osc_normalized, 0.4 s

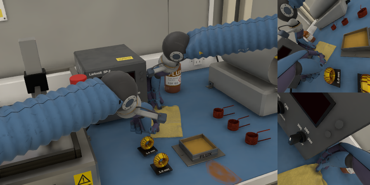R 919 -38 17, -6 -1 -100, 98 20 -6, 3, tips 15 31 144, 23 48 142, 6 50 142, -11 51 138. L 739 80 10, 4 -3 -100, -77 64 -5, 0, tips 35 -90 107, 29 -118 142, 6 -31 68, -9 -29 62. Camera 144 291 463, 86 -29 -43, -35 -94 -5

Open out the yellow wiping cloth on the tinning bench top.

[-0.026, -0.007, -0.003, 0.000, 0.000, 0.000, 1.00, 0.000, 0.031, -0.006, -0.002, -0.033, 0.001, 0.000, -0.040, 0.002, 0.000, -0.040, 0.001, 0.000, 0.000, 0.000, 0.000, 0.000, 0.000, 1.00, 0.000, 0.000, 0.000, 0.000, 0.000, 0.000, 0.000, 0.000, 0.000, 0.000, 0.000, 0.000]
